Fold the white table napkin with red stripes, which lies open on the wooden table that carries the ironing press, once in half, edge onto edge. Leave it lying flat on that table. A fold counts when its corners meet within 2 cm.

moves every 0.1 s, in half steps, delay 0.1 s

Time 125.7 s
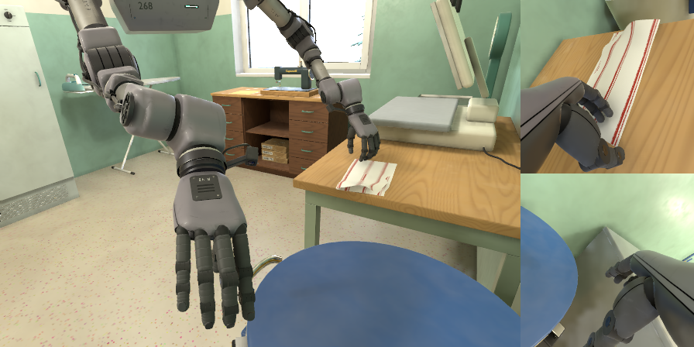C522 R487564321498597475533477409096t515488623i526605624m505606625r484606622l460602603e423506413 L581587498498599513460487591047t515484624i523423625m505422625r486421622l465421610e538487570

Lm500500501
hold
hold
hold
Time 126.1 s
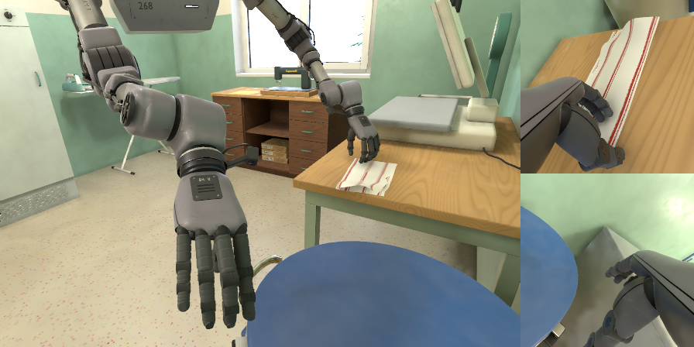C522 R487564321498597475533477409096t515488623i526605624m505606625r484606622l460602603e423506413 L581588498498599513460488591047t515485624i523423625m505422626r486421622l465421610e537489569

L501502502i500498500
L503502505
L507502512
L511502519i500498500
L515500526
L516500528
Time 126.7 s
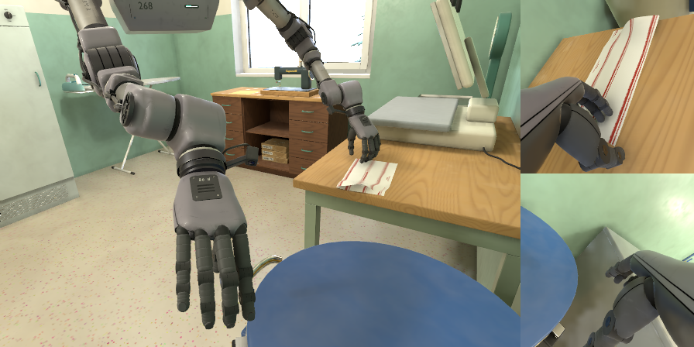C522 R487564321498597475533477409096t515488623i526605624m505606625r484606622l460602603e423506413 L583588500498599512460488591048t515485624i523421625m505422626r486421622l465421610e539486570

L516500528
L518500527i500500501
L518500527i500501501
L517500525
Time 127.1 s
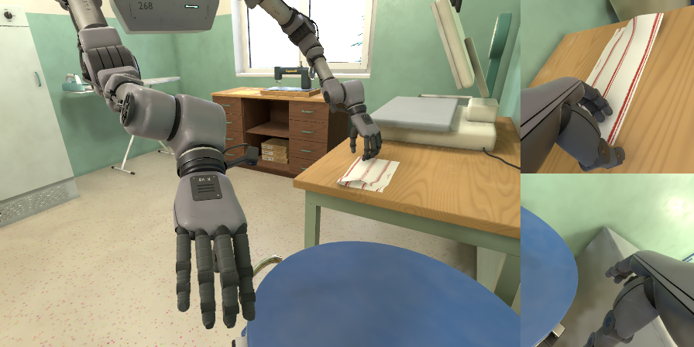C522 R487564321498597475533477409096t515488623i526605624m505606625r484606622l460602603e423506413 L586587506498599513460488591049t515485624i523420626m505422626r486421622l465421610e542482570

L515500521
L510502517
L505502509i500501499
hold
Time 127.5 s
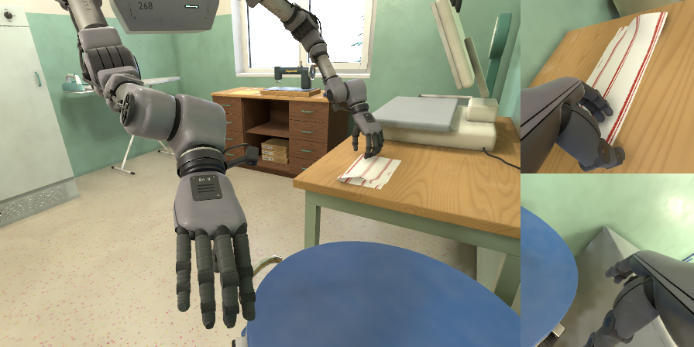C522 R488564321498597475533477409096t515488623i526605624m505606625r484606622l460602603e423506413 L589587509498599513460488591048t515485624i523421626m505422626r486421622l465421610e543480570

hold
L500500500i500501500
hold
L500496500t500503500i500497500m500497500r500497500l499497500
L500488500t500507500i501493500m500493500r499494500l499494500
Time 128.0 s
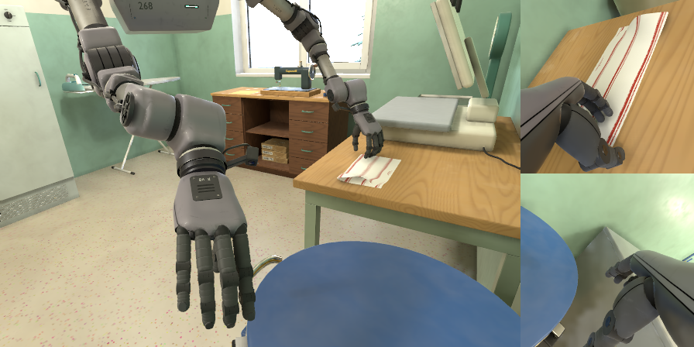C522 R487564321498597475533477409096t515488623i526605624m505606625r484606622l460602603e423506413 L589588510498599513460487591048t515485624i523422625m505422626r486421622l465421610e543479570

L500476496t500510500i501490500m500490500r499491500l499494500
L497468483t500509500i501491500m500491500r499491500l498492499
L491466466499500498500t500506500
L486472448497502495500
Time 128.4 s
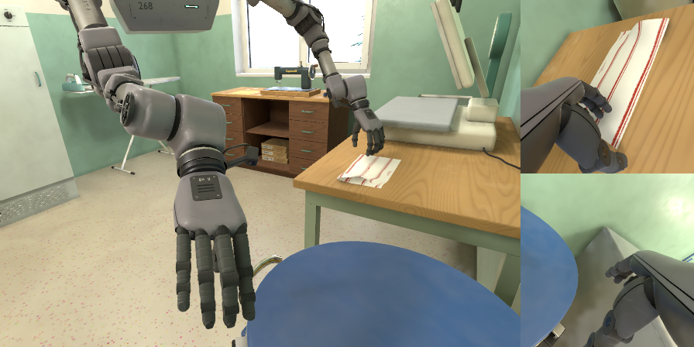C522 R488564321498597475533477409096t515488623i526605624m505606625r484606622l460602603e423506413 L589583509498599513460487591066t515494624i524413625m505412626r486412622l464413610e546474569

L483478436494502494500i500499500
L483486431494502494500
L483492431497502495500
L482494429497502495500
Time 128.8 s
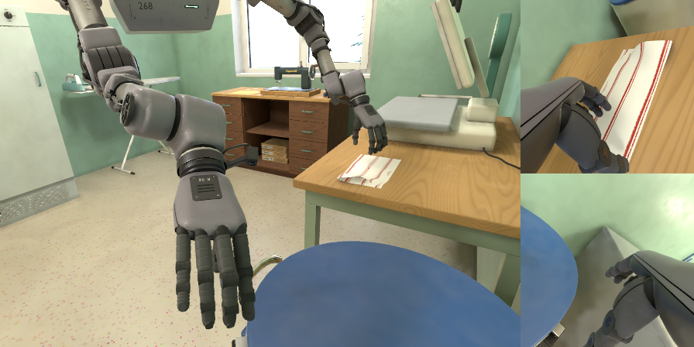C522 R488564321498597475533477409096t515488623i526605624m505606625r484606622l460602603e423506413 L586578495502599510461492592072t515497624i524410625m505410626r485410622l463410609e544480568

L482496429495502496500
L484500428495502496500
L484502428495502496500
L484504428497502495500
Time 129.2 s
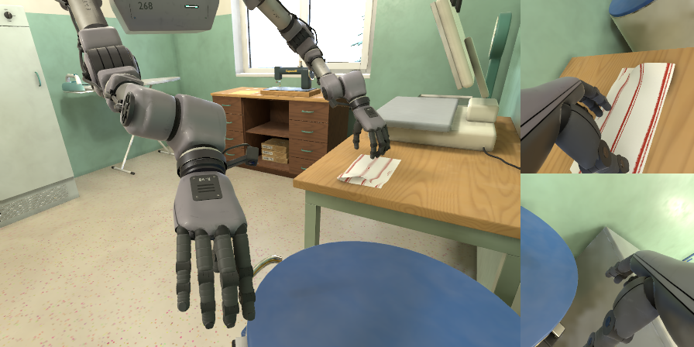C522 R487564321498597475533477409096t515488623i526605624m505606625r484606622l460602603e423506413 L583578482505600508461495592072t515497624i524410625m505410626r485410622l463410609e538492566

L483508431496502493500
L482512429496502493500
L482516434494504494500
L488518444494504494500
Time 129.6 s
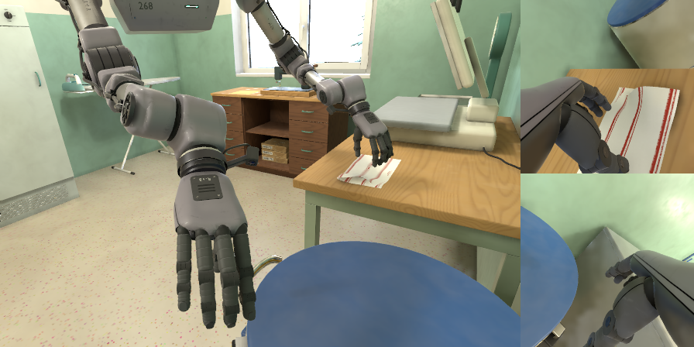C522 R487564321498597475533477409096t515488623i526605624m505606625r484606622l460602603e423506413 L579580466510599505463499593072t515497624i524410625m505410626r485410622l463410609e525513553

L492518458497502495500
L493518476
L496514489499500498500
hold
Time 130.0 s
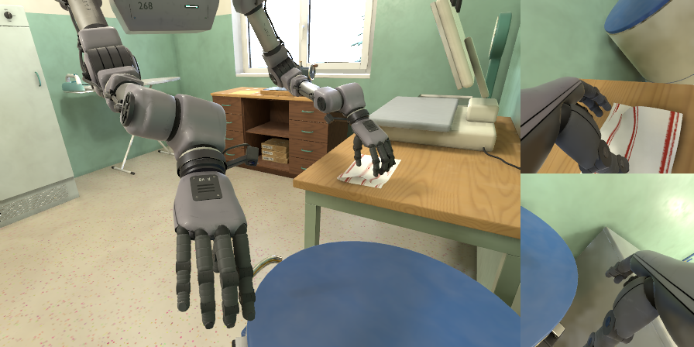C522 R487564321498597475533477409096t515488623i526605624m505606625r484606622l460602603e423506413 L577583458512599503464502593072t515497624i524410625m505410626r485410622l463410609e520519546

hold
hold
hold
L498506501
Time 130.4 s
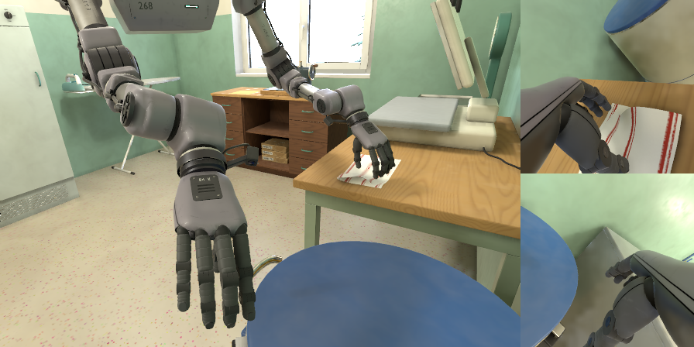C522 R487564321498597475533477409096t515488623i526605624m505606625r484606622l460602603e423506413 L577584458513599502464503593072t515497624i524410625m505410626r485410622l463410609e520520546

L498510501
L497514499501500502500
L497514499
L497514499
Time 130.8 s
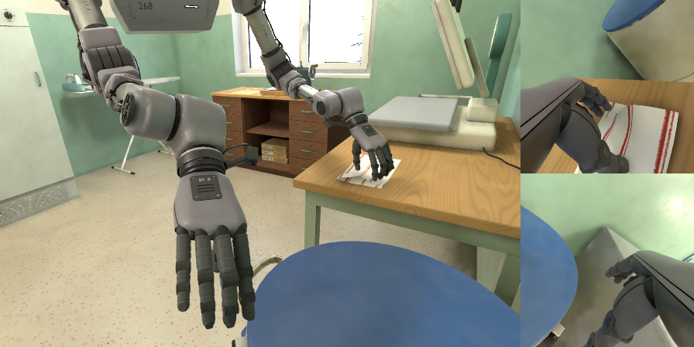C522 R487564321498597475533477409096t515488623i526605624m505606625r484606622l460602603e423506413 L577586458512599502464502593072t515497624i524410625m505410626r485410622l463410609e519520545

L498512501
L500510500
L500506500
hold
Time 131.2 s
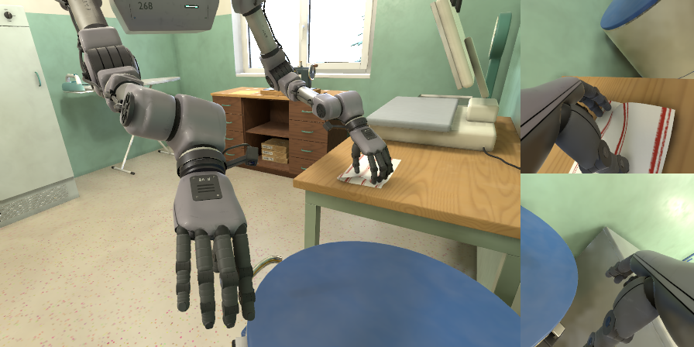C522 R487564321498597475533477409096t515488623i526605624m505606625r484606622l460602603e423506413 L577588458512599503464502593072t515497624i524410625m505410626r485410622l463410609e518521544

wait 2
L500504500
L502506499
L501510502
hold
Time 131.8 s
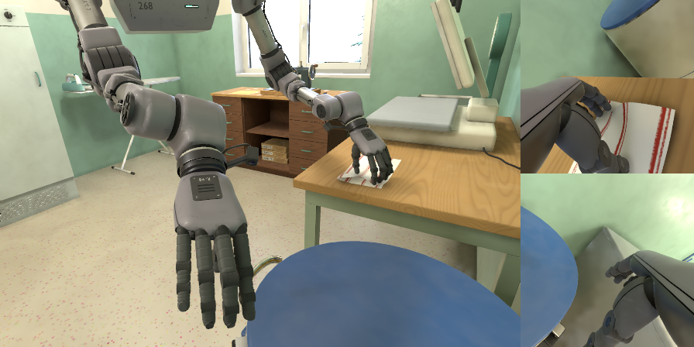C522 R488564321498597475533477409096t515488623i526605624m505606625r484606622l460602603e423506413 L577589458512599503464502593073t515498624i524411625m505410626r485410622l463410609e517522543

hold
L499510503i500498500m500498499r500499500l500499500
L501508502t499503500i501493500m500495499r500495500l499496498
L502508499t499507500i501488500m500492500r499492500l499494497
L501508497t499511500i501487500m500490501r499490500l498493497
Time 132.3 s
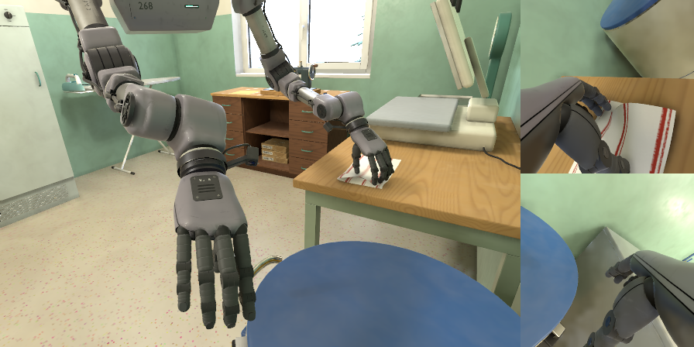C522 R488564321498597475533477409096t515488623i526605624m505606625r484606622l460602603e423506413 L577589457512599502464502593080t515500624i525405626m505405625r485405622l463409608e518522543

L501508497t499515497i501486497m500489500r499491500l498491496
L500508500t500515496i501494499m500492500r499492500l498491496
L502508499t501510495i500499499
L502506496t502506497m500498500
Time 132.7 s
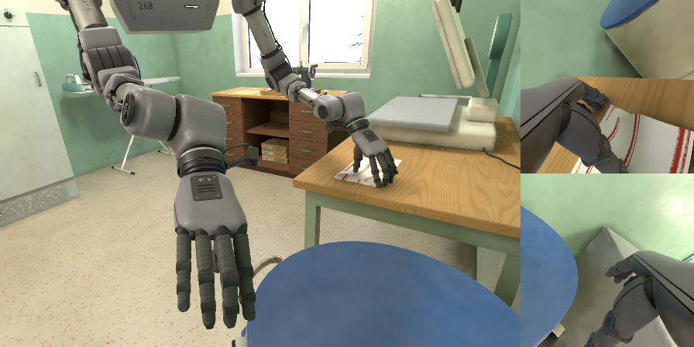C522 R487564321498597475533477409096t515488623i526605624m505606625r484606622l460602603e423506413 L577589457512599503464502593096t514517621i526394624m505395625r484394622l461400604e517522541

L501506495t501500500m500498500
L501506495t500495503m500497500
L501506495t500494503i500500501
L502506496t500493503m500497500
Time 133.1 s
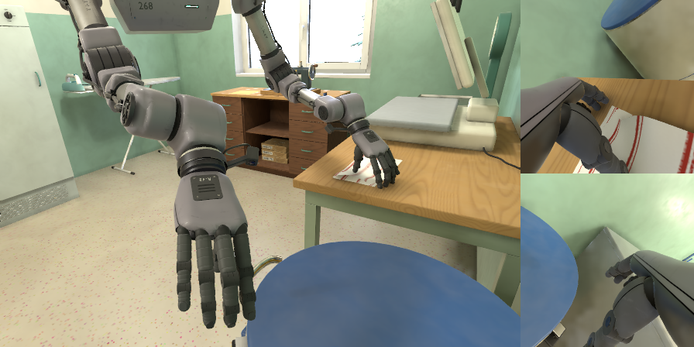C522 R488564321498597475533477409096t515488623i526605624m505606625r484606622l460602603e423506413 L578589456512599502464503593096t515519620i526394624m505395625r484394622l461399604e517523541

L502508496t501491503
L501508497t501491503m500498500
Lt501490503
Lt501490503
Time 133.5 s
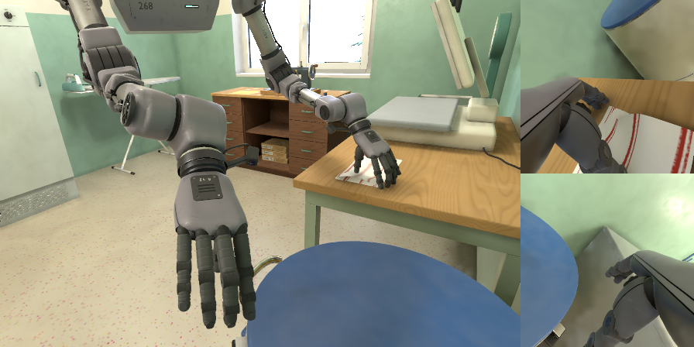C522 R488564321498597475533477409096t515488623i526605624m505606625r484606622l460602603e423506413 L578589455512599503464502593096t514517621i526394624m505393625r484394622l461399604e518523539

Lt502490503
Lt502490503
Lt502489503
Lt502489504
Lt503489504m500500501
L498506501
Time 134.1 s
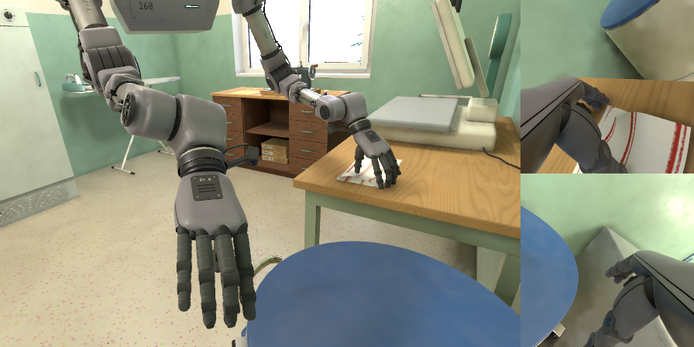C522 R488564321498597475533477409096t515488623i526605624m505606625r484606622l460602603e423506413 L578589455512599503464501593096t514514622i526394624m505392625r484394622l461399604e518523539

Lt503489503m500501500
L498508501
hold
hold
L497508499
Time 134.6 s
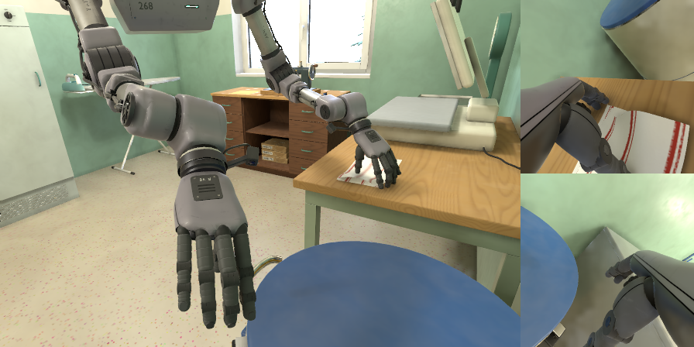C522 R488564321498597475533477409096t515488623i526605624m505606625r484606622l460602603e423506413 L578589455512599504465501593096t515511623i526394624m505393625r484394622l461399604e518523539

hold
Lm500501500
hold
L497500499500500500500t503492502
L497498499498500501500
L499494498496498500500
L501482502t501498500
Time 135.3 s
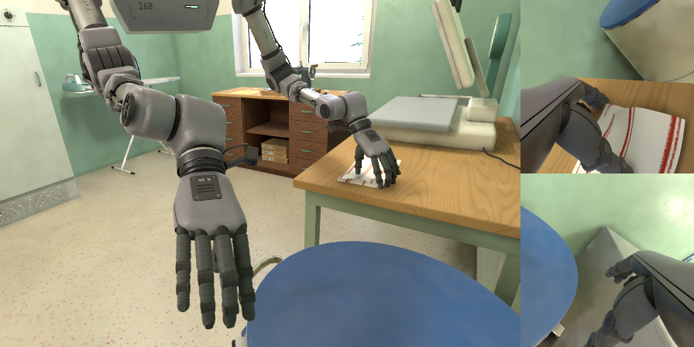C522 R487564321498597475533477409096t515488623i526605624m505606625r484606622l460602603e423506413 L578589455511599504465500593096t517506625i526394624m505394625r484394622l461399604e518523539

L499466503t500503499
L498450508499500498500t498507498
L496438516497500499500t498507498
L492440530493498500500t498505499
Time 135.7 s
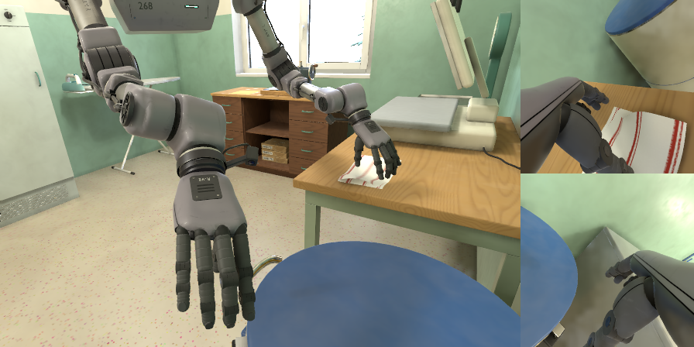C522 R487564321498597475533477409096t515488623i526605624m505606625r484606622l460602603e423506413 L578579456512599502464502593096t516510623i526394624m505394625r484394622l461399604e521519546

L487442542491496501500
L482450552491496501500
L479458556491498501500
L479464559491498501500
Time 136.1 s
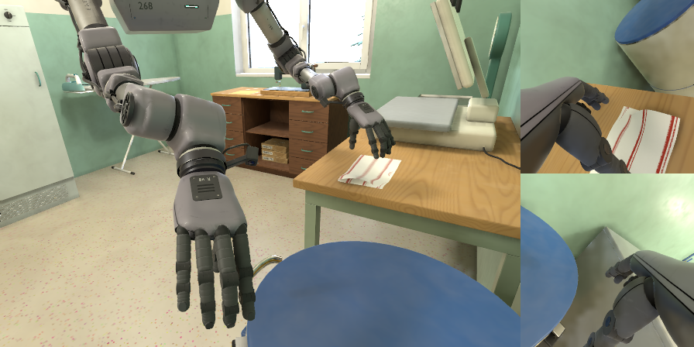C522 R487564321498597475533477409096t515488623i526605624m505606625r484606622l460602603e423506413 L575569465512599497462508592096t515512623i526394624m505394625r484394622l461399604e527508559

L481470559491496501500
L484476551493498500500
L486486536
L489494518
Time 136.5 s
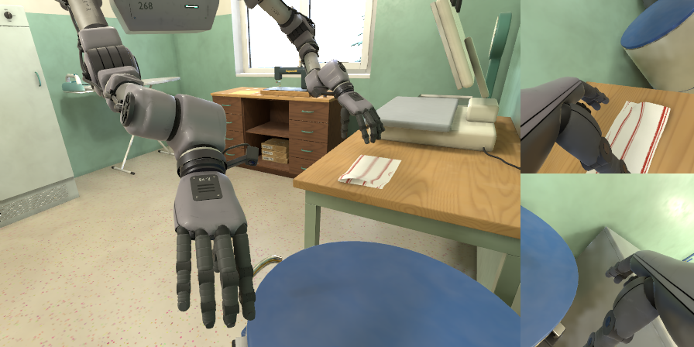C522 R488564321498597475533477408096t515488623i526605624m505606625r484606622l460602603e423506413 L571563475513599492460513591096t515512623i526394624m505394625r484394622l461399604e539483571

L494500506499500503500
hold
hold
hold
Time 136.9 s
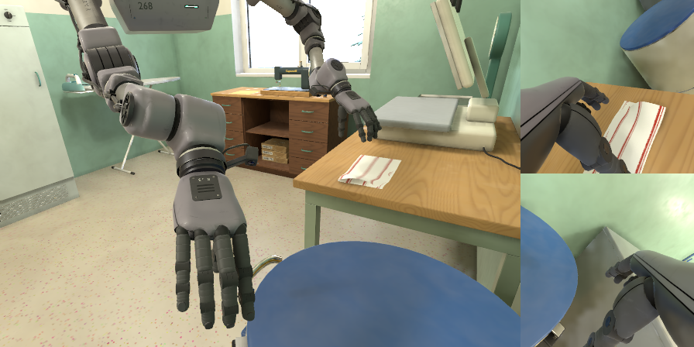C522 R487564321498597475533477409096t515488623i526605624m505606625r484606622l460602603e423506413 L570563476512599491460513591096t515512623i526394624m505394625r484394622l461399604e545475570

hold
hold
hold
hold
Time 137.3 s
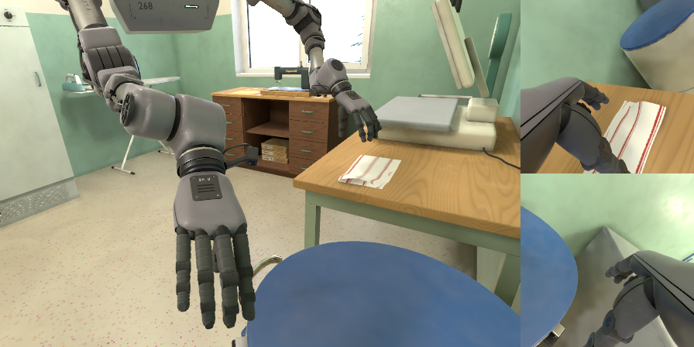C522 R487564321498597475533477409096t515488623i526605624m505606625r484606622l460602603e423506413 L570563477512599491460513591096t515512623i526394624m505394625r484394622l461399604e545474570

hold
hold
hold
hold
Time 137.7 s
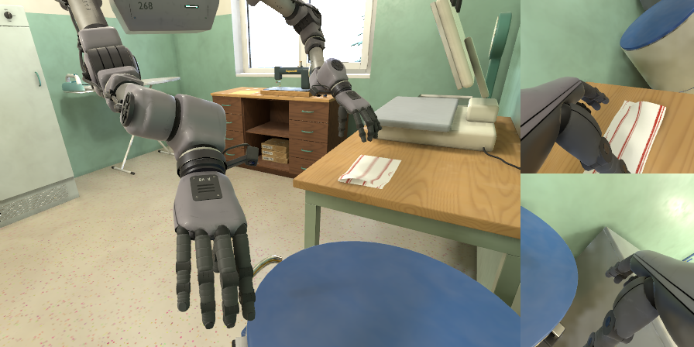C522 R487564321498597475533477409096t515488623i526605624m505606625r484606622l460602603e423506413 L570563477512599491460513591096t515512623i526394624m505394625r484394622l461399604e545474570

done
